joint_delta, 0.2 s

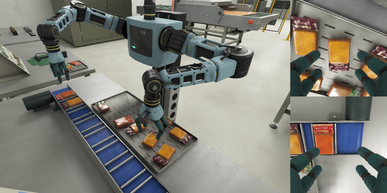R joints 116 30 -120 86 114 -77 136, 526 -151 1012, 0 0 -100, 1 -100 0, 63, tips 19 -40 131, 19 40 131, -19 40 131, -19 -39 131. L joints 119 92 -129 124 83 -82 143, 360 375 915, -1 1 -100, 34 -94 -1, 62, tips 19 39 131, 19 -39 131, -19 -39 131, -19 39 131. Torso joints 704. Base. Camera 695 732 1388, -54 -65 -54, -77 64 1

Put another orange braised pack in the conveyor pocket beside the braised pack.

R501500500501500498501501t500500500i500501500m500501500r500499500 L492502496500492510501499t500500500i500501500m500501500r500500500 B500500500
